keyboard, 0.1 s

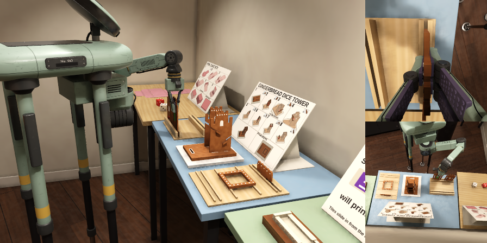R -34 418 1413, 3 100 -8, -96 0 -27, 5. Base. Camera 1418, 0 32 95, 100 -1 0

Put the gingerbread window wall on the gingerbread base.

> d1 r17 w1 x5
